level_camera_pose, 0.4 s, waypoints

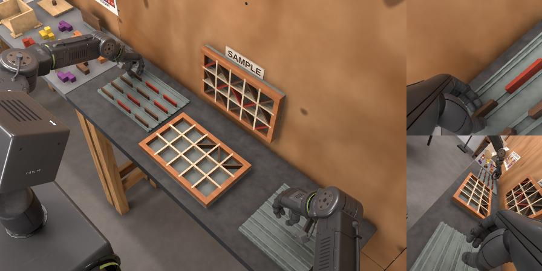R 198 865 453, 0 100 0, -57 0 82, 14, tips 13 26 104, 20 53 105, 5 53 105, -9 33 55, -17 33 50. L -237 968 1073, 0 100 0, -69 0 -72, 16, tips 12 -25 105, 20 -53 105, 6 -54 105, -9 -34 55, -18 -33 50. Base. Camera 995, 0 78 63, 100 0 0
R550716363500600500443500582014t500500500i500500500m500500500r500500500l500500500 L441742518500600500431500428016t500500500i500500500m500500500r500500500l500500500 B500500500

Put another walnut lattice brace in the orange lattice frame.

R549716363500600500443500582014 L441742518500600500431500428007t500494500i500505500m500505500r500500499
